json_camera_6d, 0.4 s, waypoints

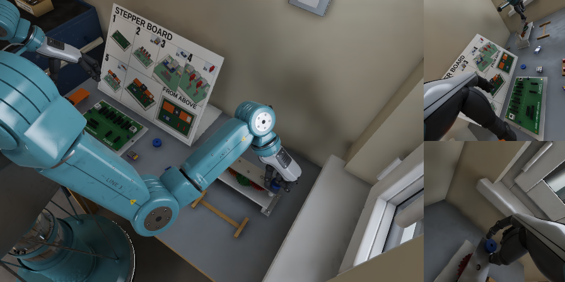R 169 109 757, -7 58 81, 80 52 -30, 11, tips 0 28 124, 30 65 125, 6 44 71. L -389 -174 834, -7 58 81, -95 22 -24, 96, tips 15 12 123, 21 -106 124, 4 -106 125. Base. Camera 786, 7 -58 -81
{"right": {"position": [0.169, 0.109, 0.757], "rotation": [0.600, -0.625, 0.499, 0.797, 0.522, -0.303], "gripper": 0.011, "thumb": [0.000, 0.028, 0.124], "index": [0.030, 0.065, 0.125], "middle": [0.006, 0.044, 0.071]}, "left": {"position": [-0.389, -0.174, 0.834], "rotation": [0.312, 0.788, -0.531, -0.947, 0.216, -0.236], "gripper": 0.096, "thumb": [0.015, 0.012, 0.123], "index": [0.021, -0.106, 0.124], "middle": [0.004, -0.106, 0.125]}, "base": [0.000, 0.000, 0.000]}

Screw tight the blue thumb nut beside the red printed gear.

{"right": {"position": [0.169, 0.110, 0.758], "rotation": [0.600, -0.625, 0.499, 0.797, 0.522, -0.303], "gripper": 0.000, "thumb": [0.008, 0.041, 0.124], "index": [0.026, 0.052, 0.124], "middle": [0.006, 0.044, 0.071]}, "left": {"position": [-0.389, -0.174, 0.834], "rotation": [0.312, 0.788, -0.531, -0.947, 0.216, -0.236], "gripper": 0.096, "thumb": [0.015, 0.012, 0.123], "index": [0.021, -0.106, 0.124], "middle": [0.004, -0.106, 0.125]}, "base": [0.000, 0.000, 0.000]}
